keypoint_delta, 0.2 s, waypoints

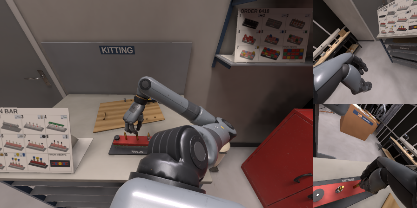R -97 426 365, 0 100 0, -66 0 -75, 6, tips 16 35 124, 24 57 125, 6 59 124, -14 43 56. L -456 287 -292, 0 100 0, 87 0 -49, 32, tips 17 -22 124, 26 -71 124, 6 -71 124, -13 -40 67. Base. Head -77 36. Camera 1416, 0 59 80, 100 0 0

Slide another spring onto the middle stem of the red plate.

R500512500496500496504499504t502511497i499494498m500496498r500500500 L500500500496500502504500498t500500500i500500500m500500500r500500499 B500500500
